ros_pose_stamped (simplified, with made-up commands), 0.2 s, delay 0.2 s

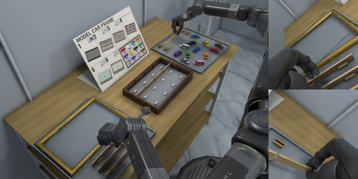R 577 -514 87, 0 0 -100, 98 -19 0, 0, tips 14 37 125, 23 51 126, 6 54 125, -10 41 59, -22 40 54. L 458 333 94, 0 0 -100, -99 10 0, 16, tips 15 -31 124, 23 -62 126, 6 -62 125, -10 -40 66, -22 -39 59. Base. Camera 129 701 868, 38 -60 -71, -85 -52 -1
right_pose: {position: {x: 0.5769, y: -0.5143, z: 0.0869}, orientation: {x: 0.771, y: 0.637, z: 0.000, w: 0.001}}
right_gripper: {position: 0.0004}
right_thumb: {thumb_x: 0.0144, thumb_y: 0.0371, thumb_z: 0.1247}
right_index: {index_x: 0.0234, index_y: 0.0508, index_z: 0.1258}
right_middle: {middle_x: 0.0065, middle_y: 0.0542, middle_z: 0.1253}
right_ring: {ring_x: -0.0103, ring_y: 0.0413, ring_z: 0.0594}
right_little: {little_x: -0.0215, little_y: 0.0403, little_z: 0.0540}
left_pose: {position: {x: 0.4585, y: 0.3331, z: 0.0942}, orientation: {x: 0.670, y: -0.743, z: 0.002, w: 0.001}}
left_gripper: {position: 0.0162}
left_thumb: {thumb_x: 0.0146, thumb_y: -0.0311, thumb_z: 0.1245}
left_index: {index_x: 0.0234, index_y: -0.0624, index_z: 0.1256}
left_middle: {middle_x: 0.0060, middle_y: -0.0620, middle_z: 0.1253}
left_ring: {ring_x: -0.0100, ring_y: -0.0402, ring_z: 0.0661}
left_little: {little_x: -0.0215, little_y: -0.0392, little_z: 0.0595}
base: {forward: 0.0000, left: 0.0000, turn_left: 0.000}

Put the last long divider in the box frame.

right_pose: {position: {x: 0.5735, y: -0.4187, z: 0.0868}, orientation: {x: 0.766, y: 0.643, z: -0.001, w: 0.002}}
right_gripper: {position: 0.0001}
right_thumb: {thumb_x: 0.0164, thumb_y: 0.0430, thumb_z: 0.1229}
right_index: {index_x: 0.0230, index_y: 0.0500, index_z: 0.1256}
right_middle: {middle_x: 0.0064, middle_y: 0.0521, middle_z: 0.1245}
right_ring: {ring_x: -0.0102, ring_y: 0.0409, ring_z: 0.0610}
right_little: {little_x: -0.0215, little_y: 0.0397, little_z: 0.0555}
left_pose: {position: {x: 0.4584, y: 0.3331, z: 0.0937}, orientation: {x: 0.670, y: -0.743, z: 0.002, w: 0.001}}
left_gripper: {position: 0.0163}
left_thumb: {thumb_x: 0.0146, thumb_y: -0.0309, thumb_z: 0.1245}
left_index: {index_x: 0.0239, index_y: -0.0622, index_z: 0.1260}
left_middle: {middle_x: 0.0060, middle_y: -0.0624, middle_z: 0.1258}
left_ring: {ring_x: -0.0101, ring_y: -0.0403, ring_z: 0.0654}
left_little: {little_x: -0.0213, little_y: -0.0392, little_z: 0.0595}
base: {forward: 0.0000, left: 0.0001, turn_left: 0.000}
